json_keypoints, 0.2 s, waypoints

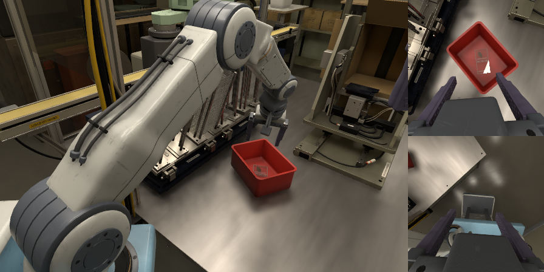R 567 69 603, 0 0 -100, 0 -100 0, 80. L 673 647 207, 7 37 -93, 95 -31 -5, 80. Camera 411 -40 672, 9 84 -54, 100 -9 3
{"right": {"points": [566.9, 69.6, 722.6, 566.8, 119.5, 602.6, 566.8, 19.5, 602.7]}, "left": {"points": [664.5, 601.9, 318.1, 720.9, 630.9, 204.6, 626.0, 662.1, 209.5]}}

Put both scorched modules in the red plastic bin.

{"right": {"points": [566.7, 69.4, 722.8, 566.7, 119.3, 602.7, 566.6, 19.3, 602.8]}, "left": {"points": [660.9, 593.6, 330.7, 716.7, 622.4, 216.9, 621.8, 653.4, 222.1]}}
